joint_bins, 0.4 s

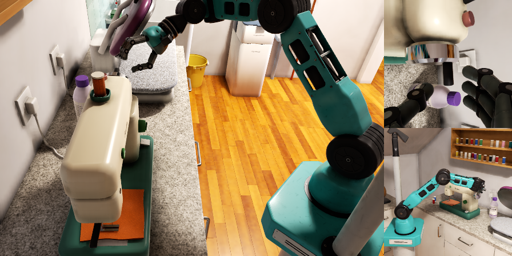R joints 4 42 68 -68 25 -6, 615 220 283, 23 82 -52, 41 40 82, 31, tips 0 -24 122, 19 23 123, 0 22 123, -19 23 123. Camera -11 715 660, 49 -63 -61, -75 -66 7

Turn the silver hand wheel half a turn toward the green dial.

117 146 106 136 126 134 53 128 129 128 128 126 128 128 127 128 128 128 129
